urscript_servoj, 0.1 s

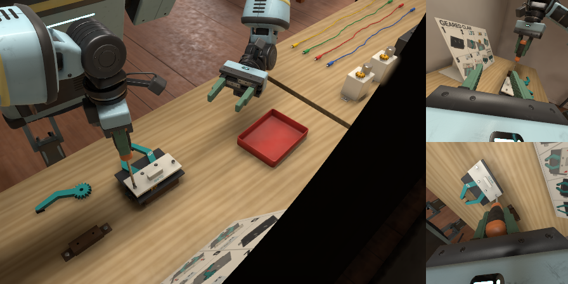R joints 138 12 -102 109 -72 76 18, 388 9 210, 0 0 -100, 96 -26 0, 29. L joints -12 115 -12 124 -126 -56 12, 395 261 198, 42 -91 0, -91 -42 -1, 60. Torso joints 411. Base. Camera 838 -115 688, -53 42 -74, 60 80 2
servoj([2.4134, 0.2118, -1.7885, 1.9040, -1.2535, 1.3311, 0.3096]) # right
rq_move(188) # right
servoj([-0.2025, 2.0101, -0.2174, 2.1577, -2.1960, -0.9812, 0.2155]) # left
rq_move(115) # left
set_torso([0.411])
set_base([0.000, 0.000, 0.0000])

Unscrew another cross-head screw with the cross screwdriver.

servoj([2.4353, 0.1970, -1.8396, 1.9034, -1.2328, 1.2811, 0.7604]) # right
rq_move(255) # right
servoj([-0.2563, 1.9967, -0.1838, 2.1415, -2.2040, -0.9788, 0.2119]) # left
set_torso([0.417])
